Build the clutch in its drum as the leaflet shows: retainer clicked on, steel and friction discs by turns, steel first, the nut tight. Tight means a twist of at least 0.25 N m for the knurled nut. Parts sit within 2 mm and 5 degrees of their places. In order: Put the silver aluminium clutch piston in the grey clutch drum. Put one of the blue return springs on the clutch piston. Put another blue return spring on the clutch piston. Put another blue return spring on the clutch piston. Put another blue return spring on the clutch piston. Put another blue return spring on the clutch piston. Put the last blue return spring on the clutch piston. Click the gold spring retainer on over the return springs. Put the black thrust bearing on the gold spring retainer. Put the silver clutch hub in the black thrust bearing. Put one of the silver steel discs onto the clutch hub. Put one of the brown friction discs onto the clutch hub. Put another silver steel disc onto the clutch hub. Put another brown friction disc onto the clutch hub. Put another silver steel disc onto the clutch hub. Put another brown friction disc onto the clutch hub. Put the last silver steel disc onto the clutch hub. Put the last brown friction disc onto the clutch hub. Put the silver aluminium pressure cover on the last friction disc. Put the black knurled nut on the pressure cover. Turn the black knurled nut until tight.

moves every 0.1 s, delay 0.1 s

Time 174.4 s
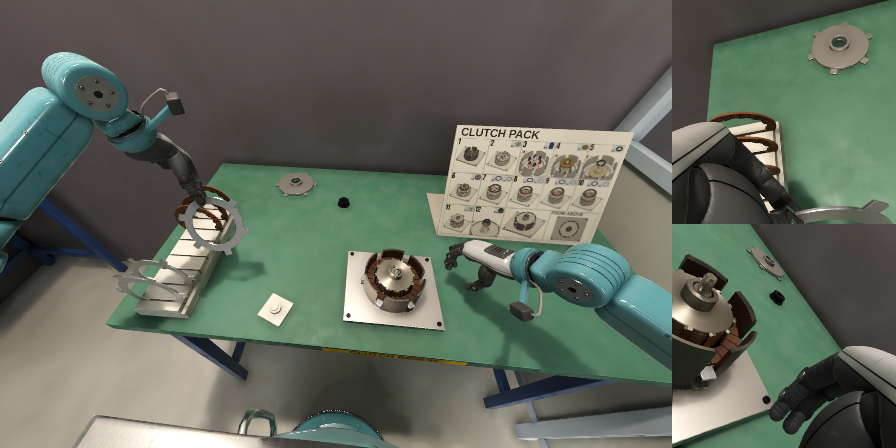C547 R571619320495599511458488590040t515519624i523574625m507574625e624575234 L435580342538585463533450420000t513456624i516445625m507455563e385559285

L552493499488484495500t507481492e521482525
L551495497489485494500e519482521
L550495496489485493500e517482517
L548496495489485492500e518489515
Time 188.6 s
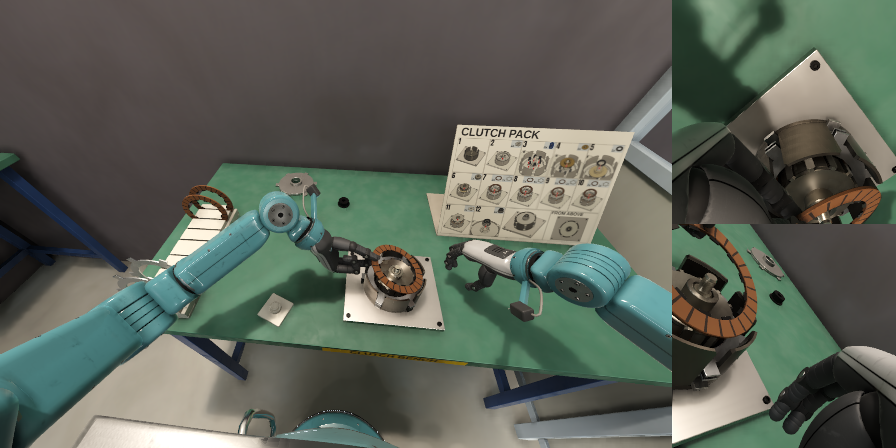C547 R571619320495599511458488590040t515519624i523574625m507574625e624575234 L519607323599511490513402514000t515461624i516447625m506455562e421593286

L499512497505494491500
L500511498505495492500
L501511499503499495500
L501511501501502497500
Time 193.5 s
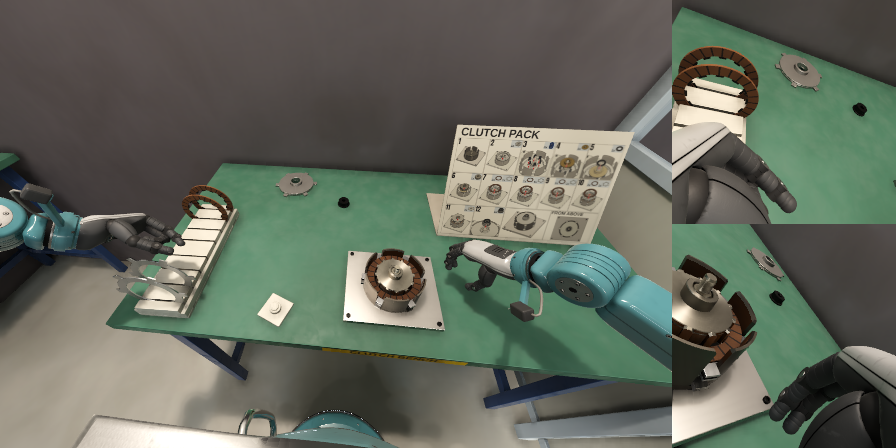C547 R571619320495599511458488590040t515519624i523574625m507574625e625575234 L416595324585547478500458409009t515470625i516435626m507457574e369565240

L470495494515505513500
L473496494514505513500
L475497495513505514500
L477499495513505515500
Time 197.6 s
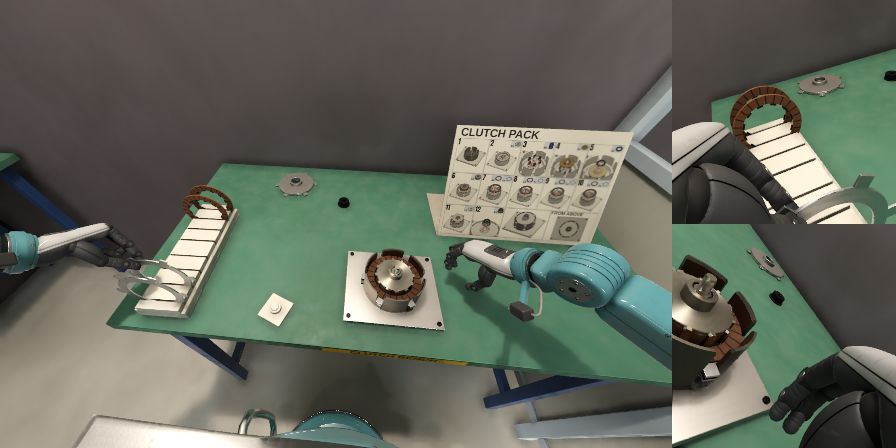C547 R571619320495599511458488590040t515519624i523574625m507574625e624576234 L397604320550587496492500400000t515458624i516447625m507456567e375577228

L500476500m500500497
L500468500
L501467500499499500500
L504475500496497499500m500499499
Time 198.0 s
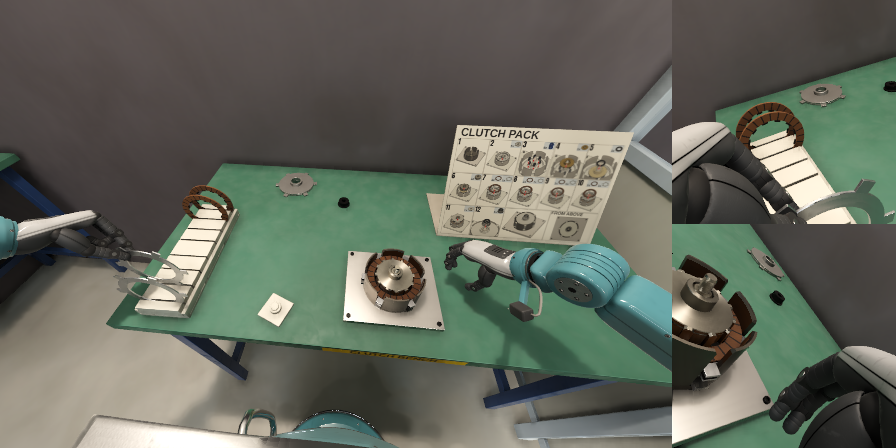C547 R571619320495599511458488590040t515519624i523574625m507574625e624576234 L397594320550587496493500400000t515458624i516447625m507456564e375577230

L509486500492495497500
L514496499490492496500
L522503499488491496500
L532508498487490496500
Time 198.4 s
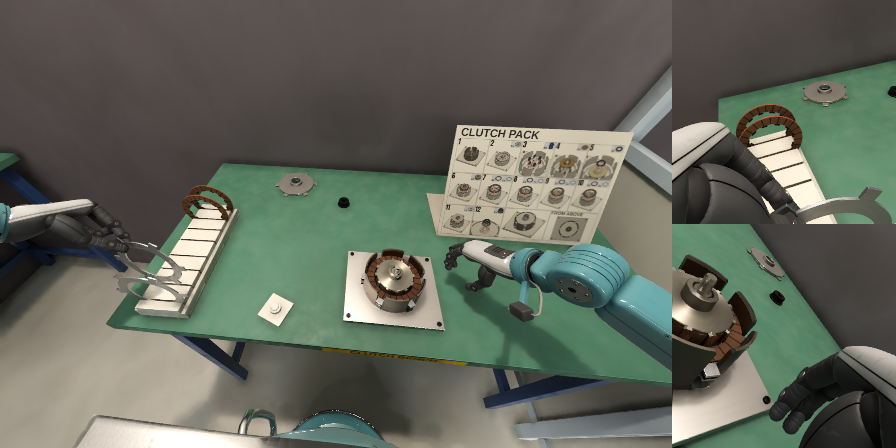C547 R571619320495599511458488590040t515519624i523574625m507574625e624576234 L401589320553584491501488401000t514458624i516446626m507455563e372572233

L541511497486490496500
L548513496486490495500
L552513497487490495500
L555512498488490495500e491477522
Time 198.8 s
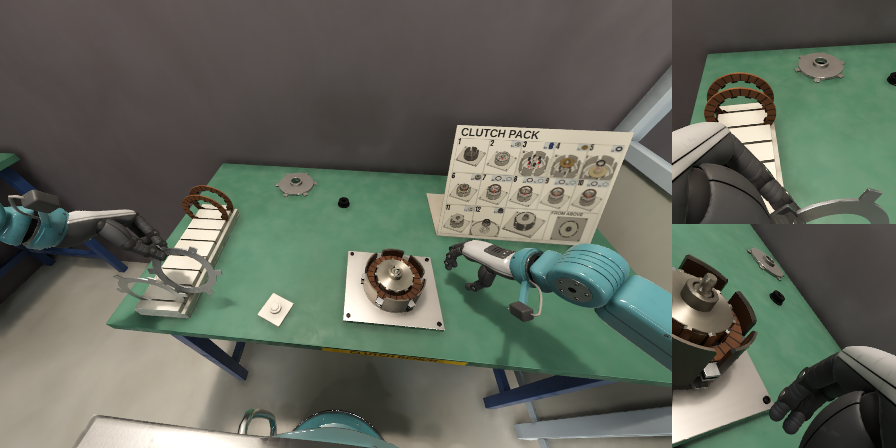C547 R571619320495599511458488590040t515519624i523574625m507574625e624576234 L419594318560578482514468406000t514458624i516446626m507455563e370568236

L553510499489491495500
L545507499491492495500t504480492
L537504499493493496500e501490526
L534503499493494496500e510520524
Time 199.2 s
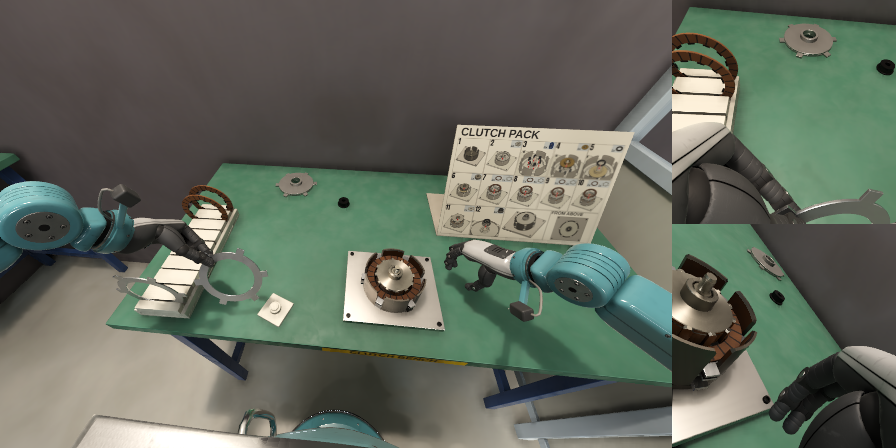C547 R571619320495599511458488590040t515519624i523574625m507574625e624576234 L440597317567571479522453414000t514458624i516446626m507455563e367556247

L543502501491493495500
L552501501490492495500
L556498502490492495500
L556495502489492495500
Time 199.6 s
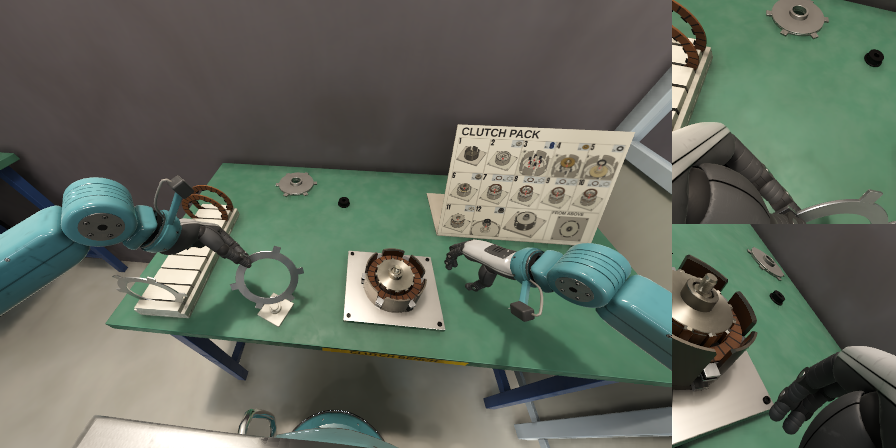C547 R571619320495599511458488590040t515519624i523574625m507574625e625575234 L459597316573564477527441424000t514458624i516446626m507455563e375570260

L555492503488492494500
L554490504487492493500
L553487505487491493500
L551484506487490493500
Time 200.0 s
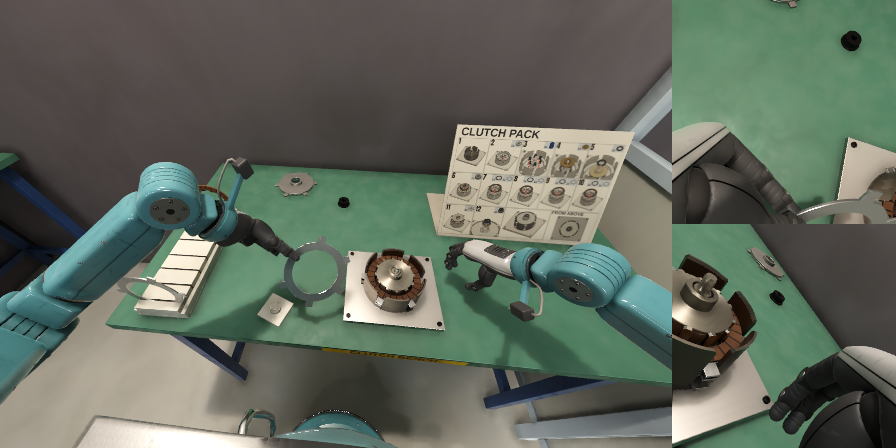C547 R571619320495599511458488590040t515519624i523574625m507574625e625575234 L482594318581553475530426439000t514458624i516446626m507455563e394583277

L548482507486490492500t505480491
L544482507485491492500
L539484507485491492500
L534488506486491492500
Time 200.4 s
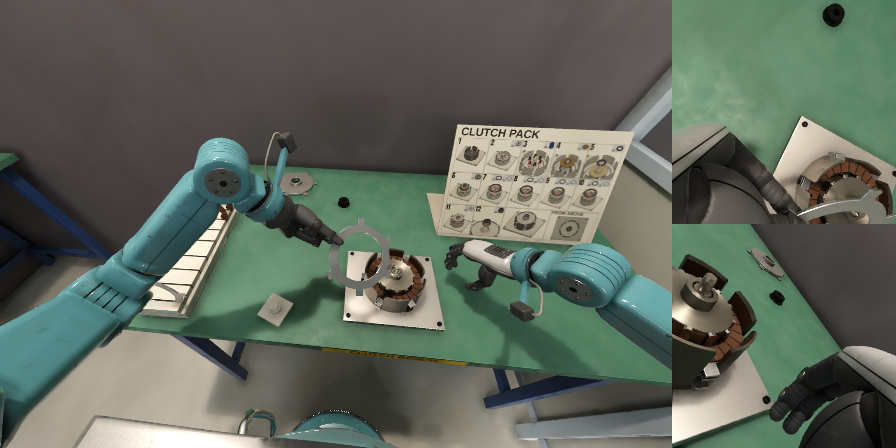C547 R571619320495599511458488590040t515519624i523574625m507574625e624575234 L502586320589539477528413460000t515458624i516446626m507455563e413586289

L528494506486491491500
L523500504485492490500
L518510502485492490500
L515518501485493491500
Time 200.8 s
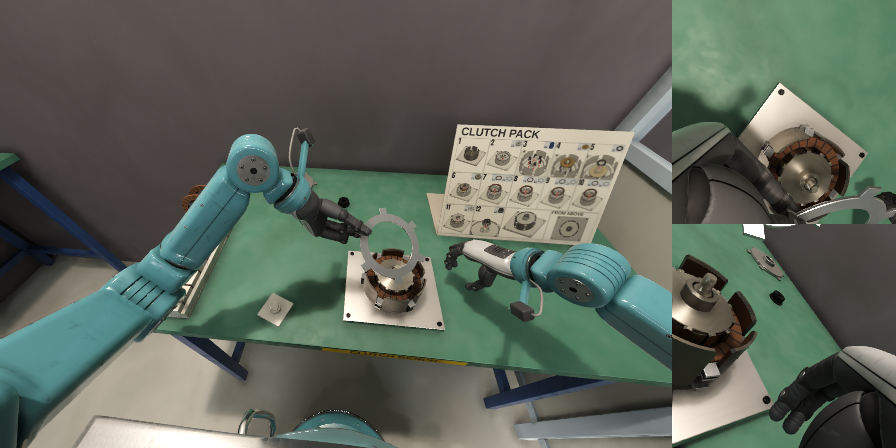C547 R571619320495599511458488590040t515519624i523574625m507574625e624575234 L514584323596523482520404483000t515458624i516446626m507455563e424588291

L512527500484493491500e512522478
L510532498484494490500e510524474
L506535497486495491500e505521475
L503533498489496493500
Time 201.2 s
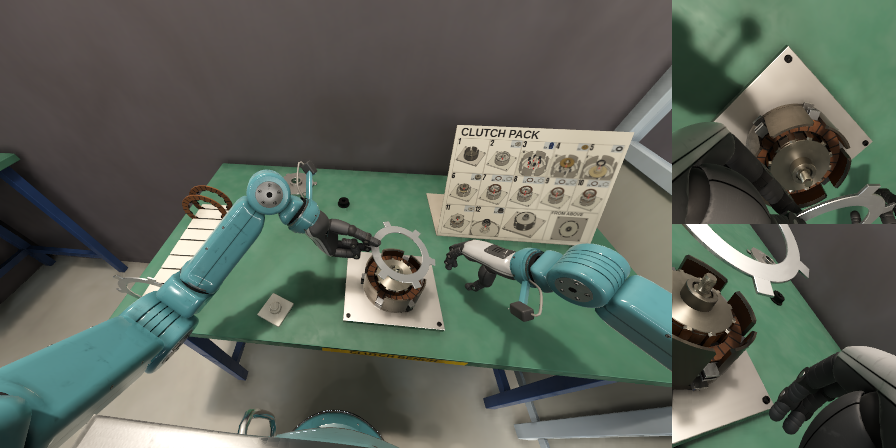C547 R571619320495599511458488590040t515519624i523574625m507574625e624575234 L519595323599507487508401507000t515458624i516446626m507455563e429597284

L501529499494497496500
L501524499
L500515500500500500500
hold
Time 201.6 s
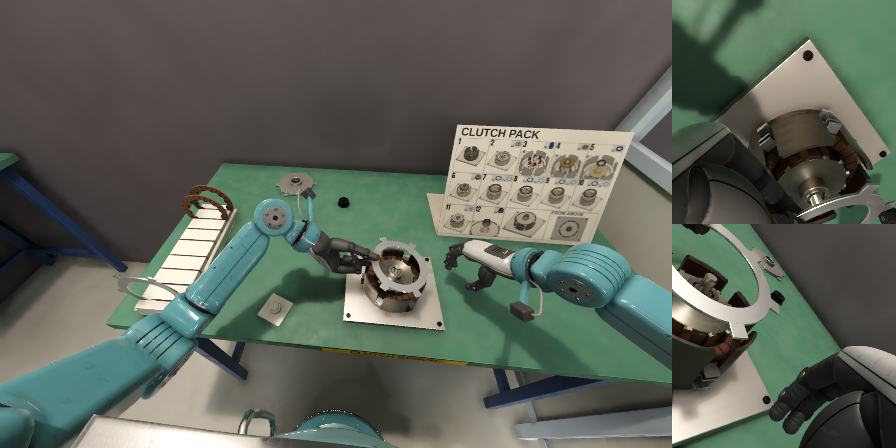C547 R571619320495599511458488590040t515519624i523574625m507574625e624575234 L519606322599501490503401515000t515458624i516446626m507455563e429602277

hold
hold
L500506500499498501500
L500513501498496502500
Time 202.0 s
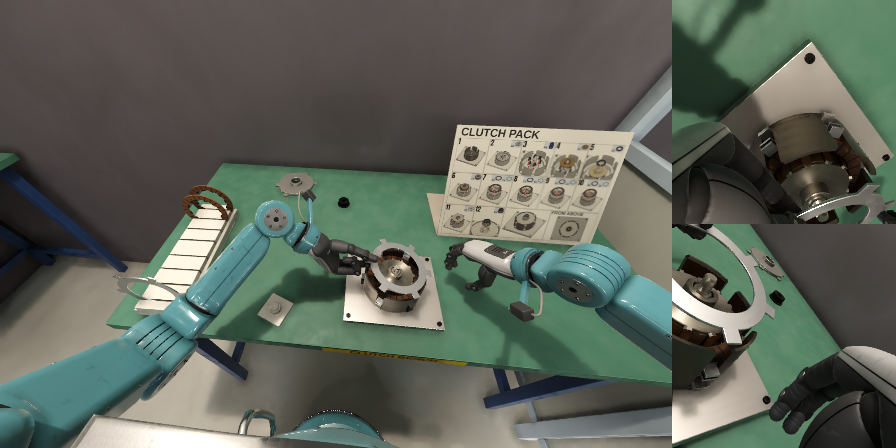C547 R571619320495599511458488590040t515519624i523574625m507574625e624575234 L519607322599502490503401515000t515458624i516447626m507455563e429602276

L500515501498497502500
L501513500t506480491i504520491
L500512499499500498500
L500512500499500496500
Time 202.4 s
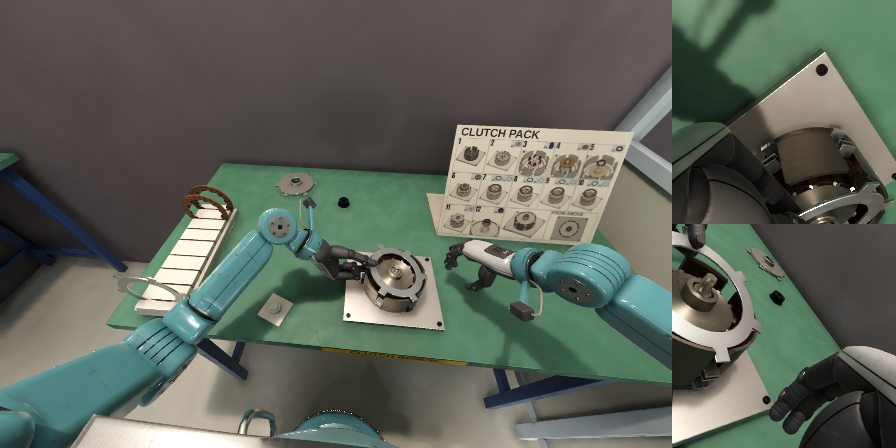C547 R571619320495599511458488590040t515519624i523574625m507574625e624575234 L520613323600504493505402517000t515458624i516447625m507455563e429603275

L499512500500500495500
L499511500500500496500
L499507500500499497500
hold
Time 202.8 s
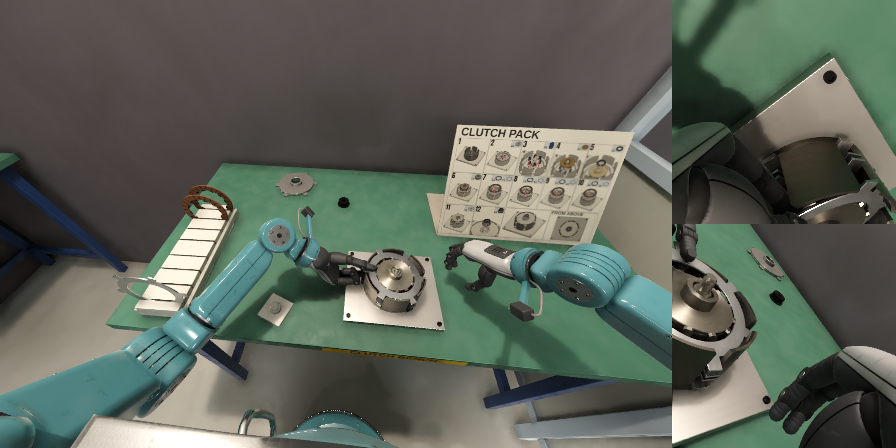C547 R571619320495599511458488590040t515519624i523574625m507574625e624575234 L519618323600498493499402518000t515459624i516447625m507455563e429604272

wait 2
L499500500t503489496i502510496
L499499500t501500500i500501500
L499498500t500501500i500499500
L498497500500501500500t500501500i500498500
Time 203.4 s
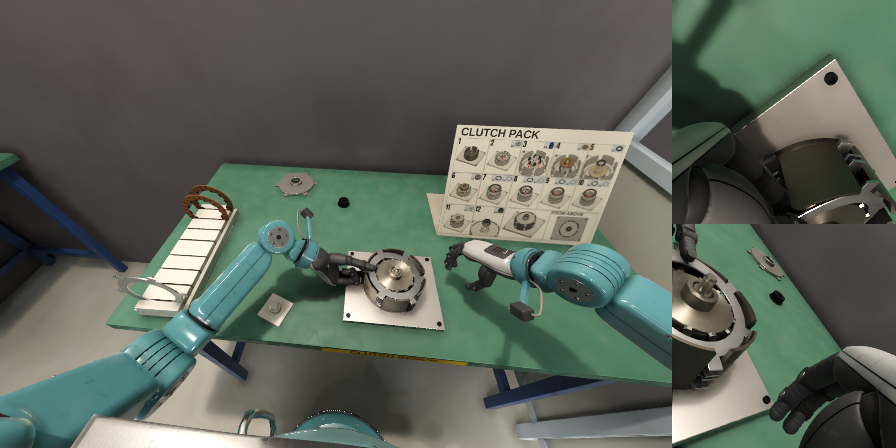C547 R571619320495599511458488590040t515519624i523574625m507574625e624575234 L519618323600497494498402518000t515460625i517447625m507455563e429605271

L497498500501501501500t500501500i499498500
L494498501502501503500t500502500i499498500
L487498501506502508500t500508499i499492499m500500503
L480497502509503512500t500510500i499488499m500500505
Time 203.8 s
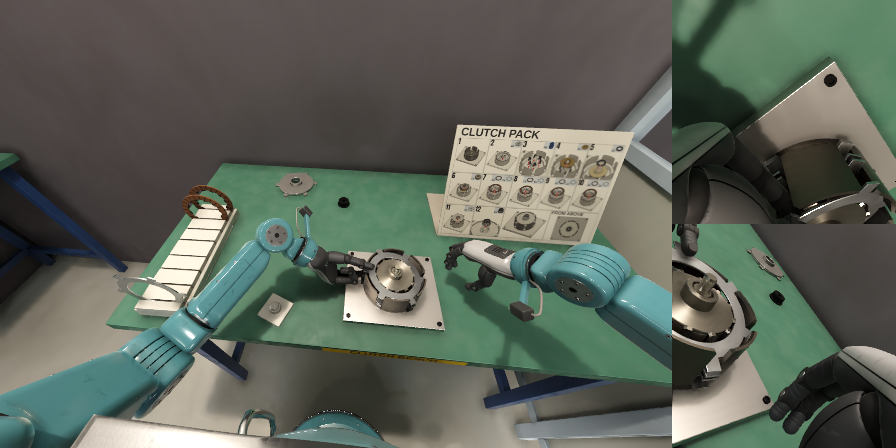C547 R571619320495599511458488590040t515519624i523574625m507574625e624575234 L518617323600499493500401517000t515462625i516443626m507455563e428604272

L475493503509504511500t500508500i499489499m500503506
L473489504508504508500i499492499m500501506
L471485506510506506500i500499500m499499504
L469483509513509506500i500503501m499499504
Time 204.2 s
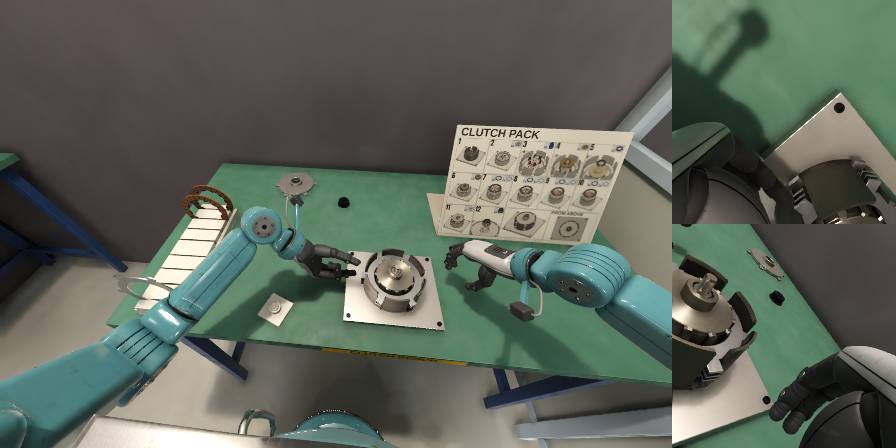C547 R571619320495599511458488590040t515519624i523574625m507574625e624575234 L508615324598515489515401504012t515471624i515431625m507457570e421601275

L466482514515511506500i500505501
L465482517515512507500m500500502
L463484518515512507500i500502500
L462485519515511507500m500500501
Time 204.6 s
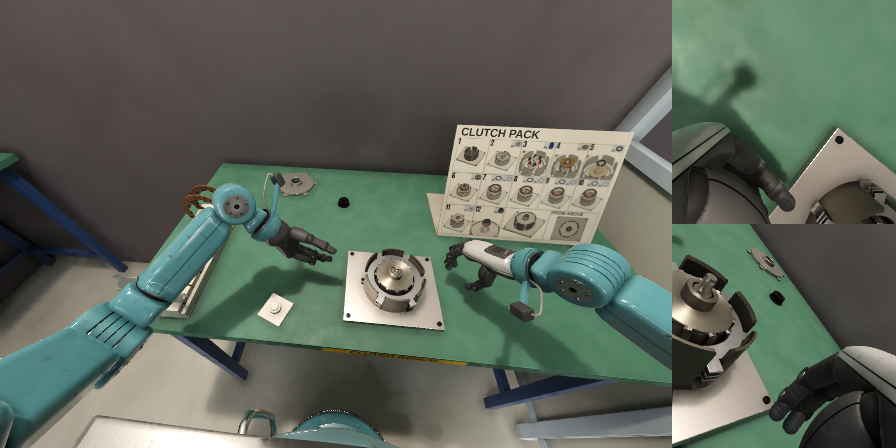C547 R571619320495599511458488590040t515519624i523574625m507574625e625575234 L494608329594527479523405481011t515472624i515434626m506457573e412594279

L460486520515511507500
L460486521515511507500
L459487521515511507500
L459488521515511507500
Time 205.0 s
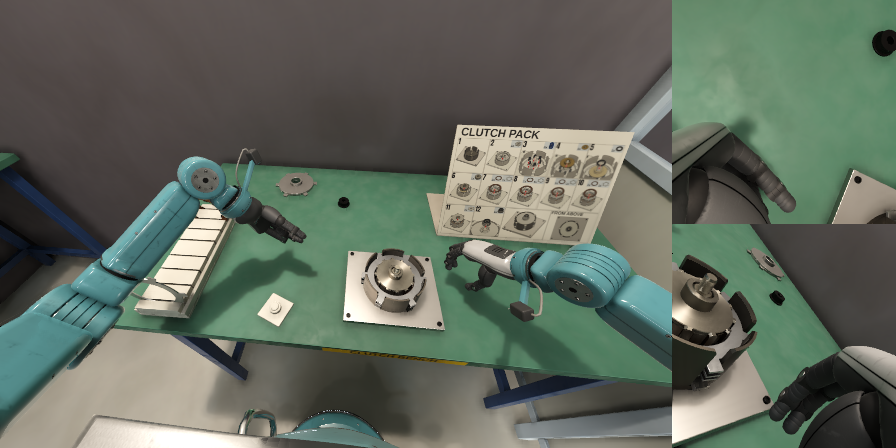C547 R571619320495599511458488590040t515519624i523574625m507574625e625575234 L477603337587541472527414457011t515472625i515434626m506457574e404586282

L459489521515511507500
L459489520515511507500
L459490519515511507500
L459490519516510507500
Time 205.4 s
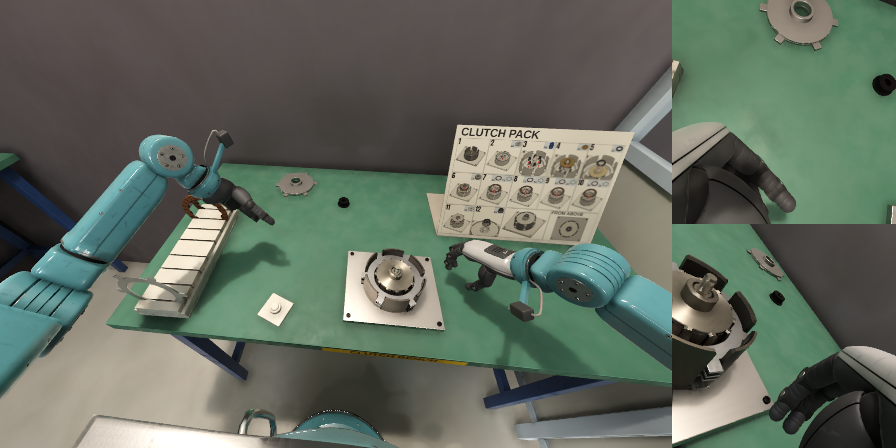C547 R571619320495599511458488590040t515519624i523574625m507574625e624575234 L460598346577556470526428435011t515472625i515434626m506457574e396579283

L459491519516510508500
L459492518515511508500
L459494518515511508500
L459495517515511507500
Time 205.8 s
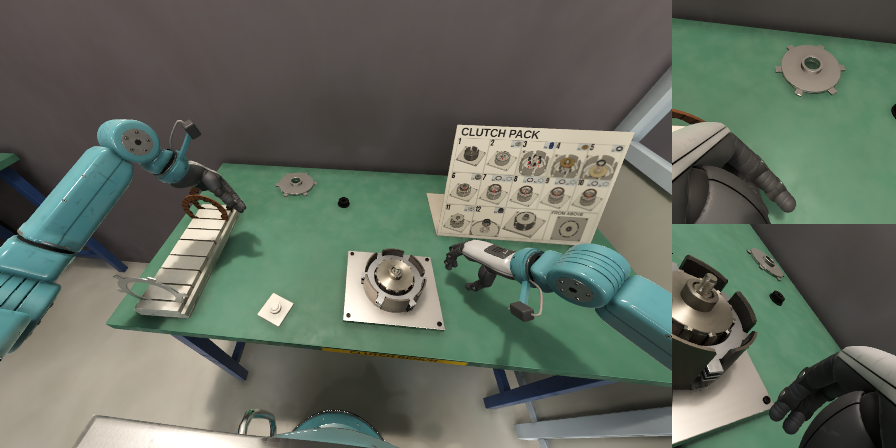C547 R571619320495599511458488590040t515519624i523574625m507574625e624575234 L442595354566570473521448418011t515472625i515434626m506457574e391573282

L458496517515511507500
L458498517515511508500
L459500517516511508500
L459502516516511508500
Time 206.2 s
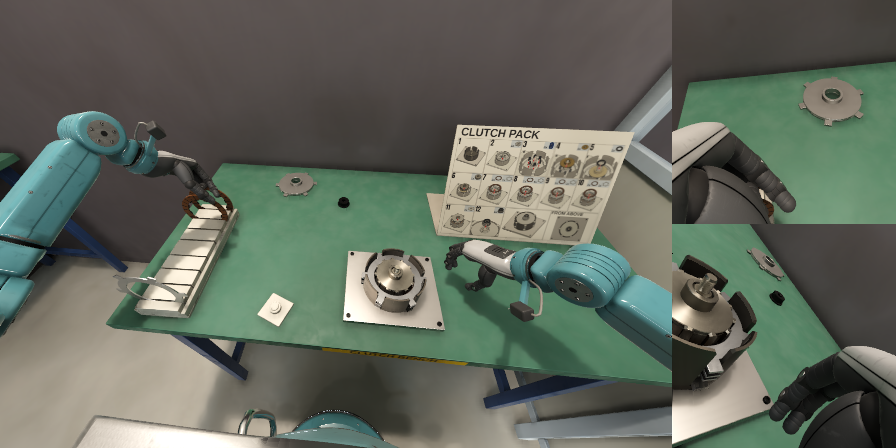C547 R571619320495599511458488590040t515519624i523574625m507574625e625575234 L424594362554582479511469406011t515472625i515434626m506457574e387570280

L459505515515511507500
L460508515515510507500
L466509514513509507500
L474508511510507506500
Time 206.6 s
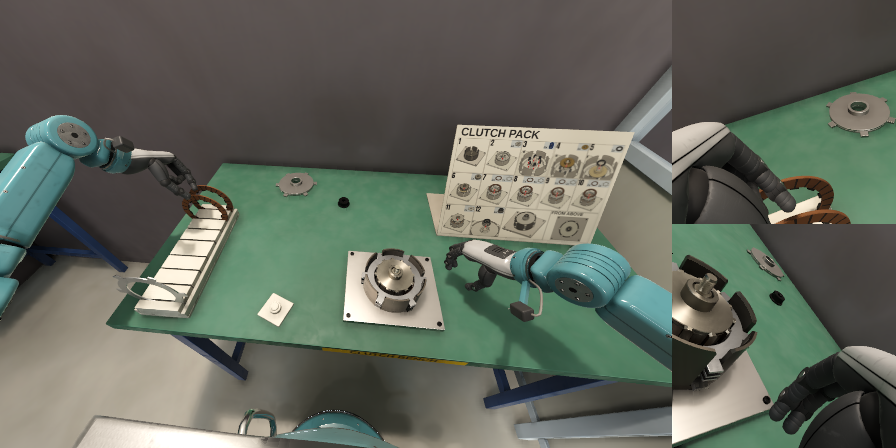C547 R571619320495599511458488590040t515519624i523574625m507574625e625575234 L407596369543590491498491400011t515472625i515434626m506457574e385568279

L486505506
L495502501502501501500
L500500500
hold
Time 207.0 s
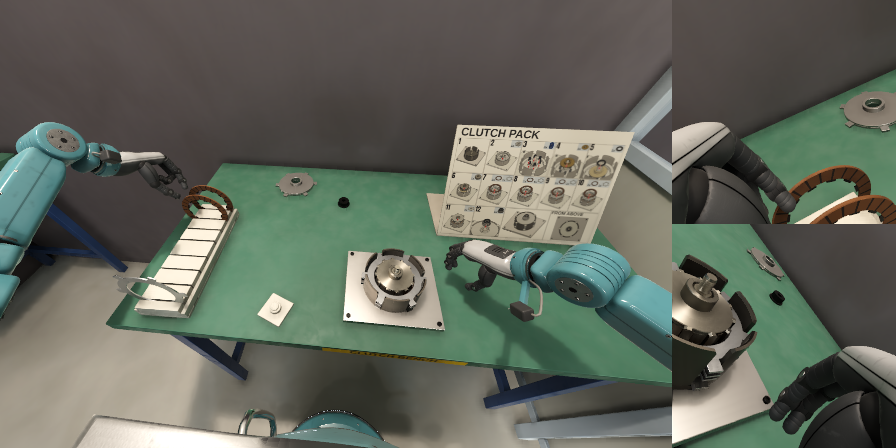C547 R571619320495599511458488590040t515519624i523574625m507574625e624575234 L399598372538592497492500400011t515472625i515434626m506457574e385568280

hold
hold
L503506500t500499500i500502500
L505513501501500499500
L507516501i500501500
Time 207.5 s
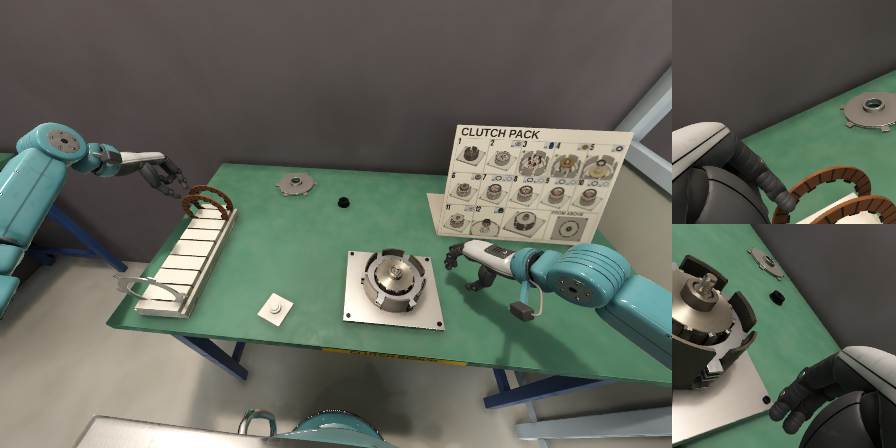C547 R571619320495599511458488590040t515519624i523574625m507574625e624575234 L400599372538592497492500400011t515472625i515435626m506457574e385568280

L506514500
L504509500
hold
hold
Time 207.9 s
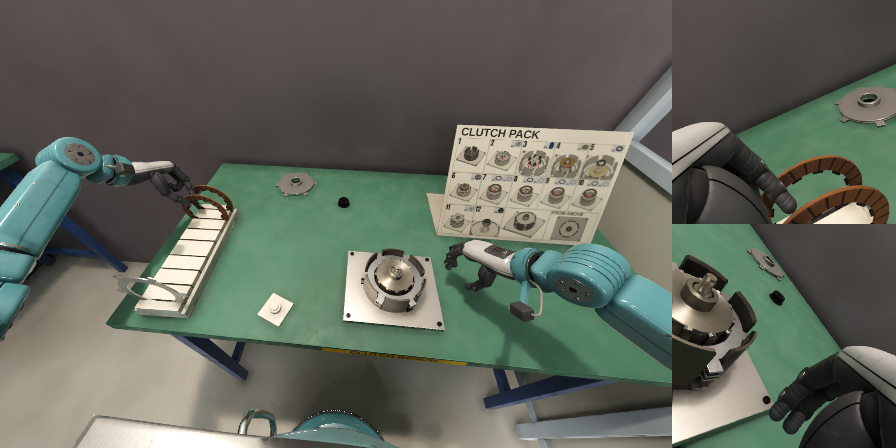C547 R571619320495599511458488590040t515519624i523574625m507574625e624575234 L402604372539592498492501400010t515471624i515436626m506457574e386571279

hold
Lt500495500i501506500
hold
Lt500495500i501506500
Lt500495500i500506500
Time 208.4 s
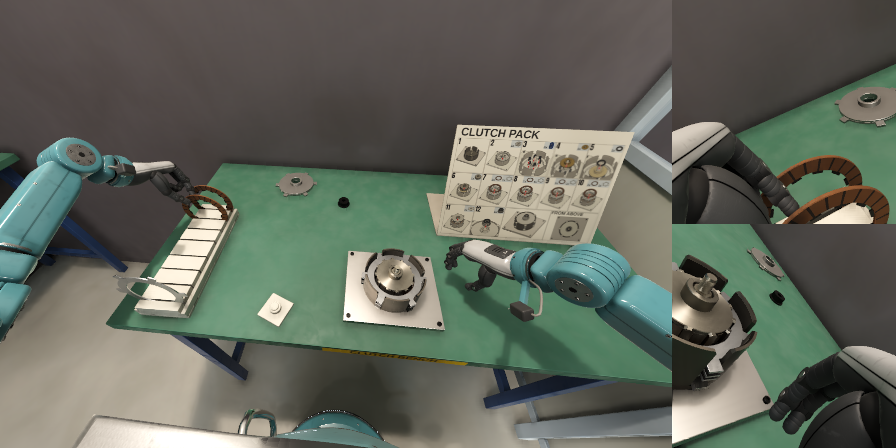C547 R571619320495599511458488590040t515519624i523574625m507574625e624575234 L402605372539592498492501400003t515467625i516441626m506457574e386571279

Lt500495500i500506500
Lt500495500i501507500
Lt500495500i501505499
Lt500499499
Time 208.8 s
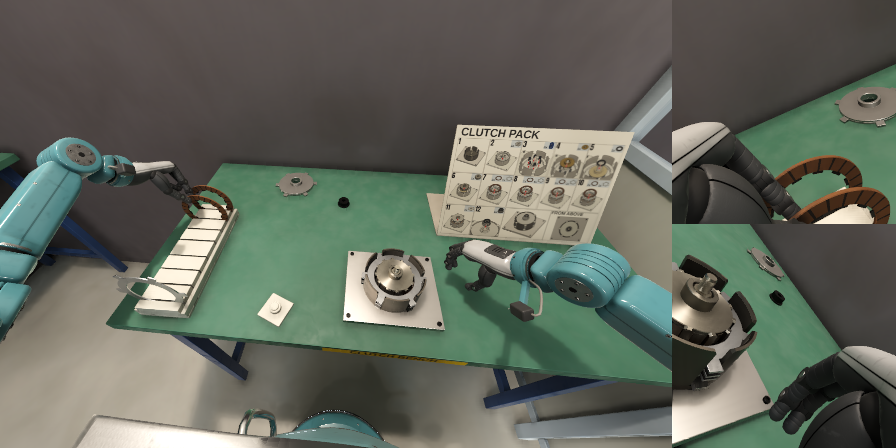C547 R571619320495599511458488590040t515519624i523574625m507574625e624575234 L402605372539592498492501400000t515462625i516446626m506457574e386571279

Lt500494497i501507497m500500499
Lt501488495i502511496m500500497
Lt501485495i502513495
Li502512495m500500497
Lm500500497
Lm500500497
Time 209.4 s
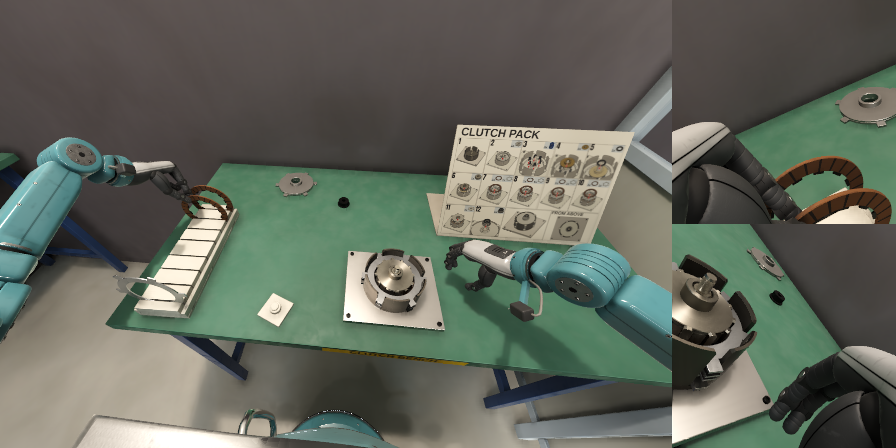C547 R571619320495599511458488590040t515519624i523574625m507574625e624575234 L402605372539592498492501400000t515462624i517449625m506457571e386571279

L500494499t501486495m500500497
L500483499
L500471499t502485495m500500497
L500465499
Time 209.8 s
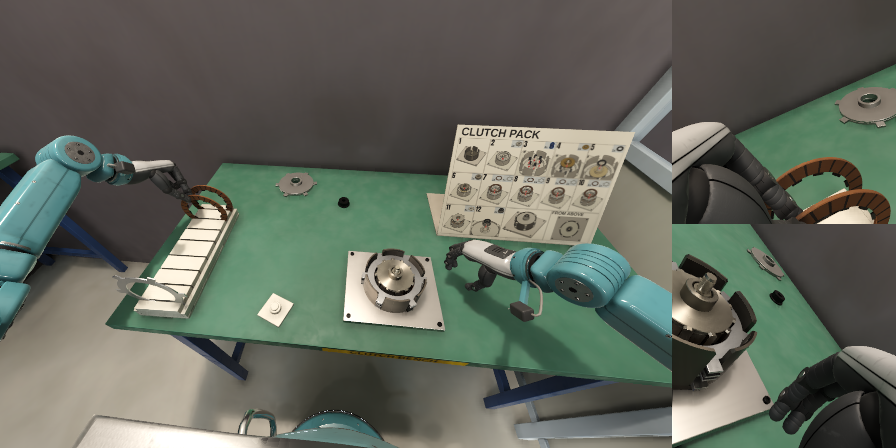C547 R571619320495599511458488590040t515519624i523574625m507574625e625575233 L403602372539592497492500400000t515462624i517450625m506456567e386570279

L503473500497498500500t501485495i501510496m500500497
L506483500491494500500
L513492499487491500500
L521497497486490500500t503485495m500499499
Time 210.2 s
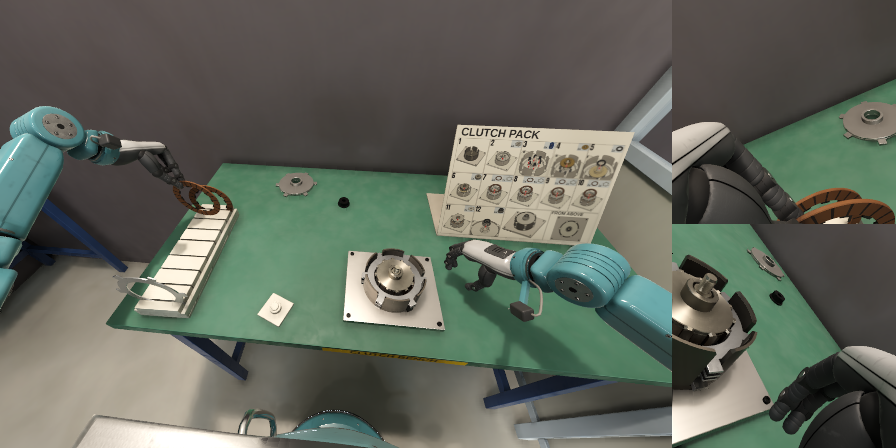C547 R571619320495599511458488590040t515519624i523574625m507574625e625575234 L403591372539592494496495400000t515463625i517450625m506456564e386566282

L529499496485489499500
L536501495485488498500
L542502494485488497500
L546503492485488497500e515501514
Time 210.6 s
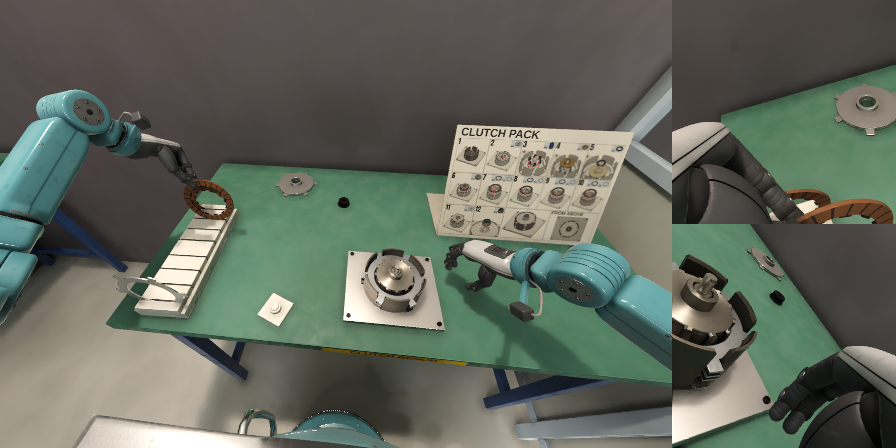C547 R571619320495599511458488590040t515519624i523574625m507574625e625575234 L415591370542589481511475404000t515463625i517450625m506455563e390565287

L550503491485487496500
L552504491485487496500
L554504490485487495500
L555503489486487494500
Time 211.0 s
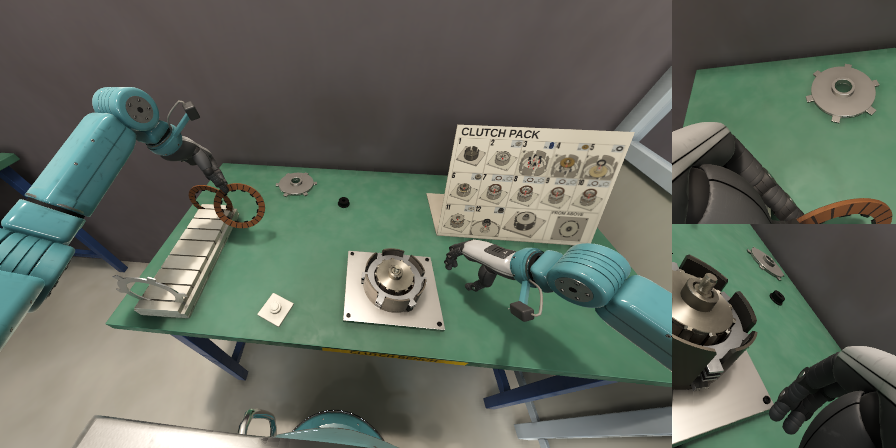C547 R571619320495599511458488590040t515519624i523574625m507574625e625575234 L435592366551581472526454415000t515463625i517450625m506455563e397566293

L555503488486486494500
L554503486486486493500
L554502484486487493500
L553502483486487492500t504484495i501508497e524510506
